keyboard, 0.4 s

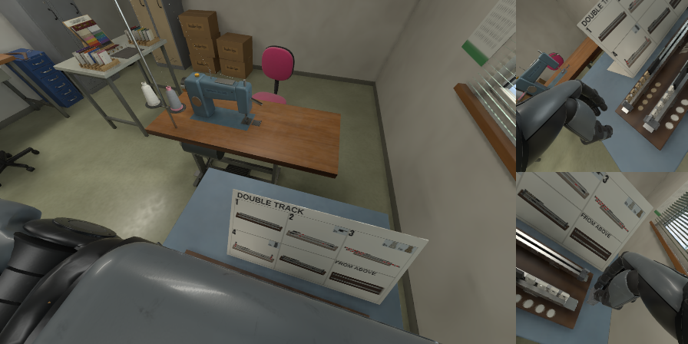R 325 626 -146, 1 100 1, 39 -1 92, 0, tips 17 38 123, 24 53 125, 6 55 124, -14 43 56. L -326 591 80, 0 100 0, -60 0 -80, 29, tips 17 -24 123, 26 -70 125, 6 -70 125, -13 -40 66. Base. Camera 745, 0 81 59, 100 0 0

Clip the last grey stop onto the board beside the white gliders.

R> a18 f34 s8 i2 q1 x1 L> x1
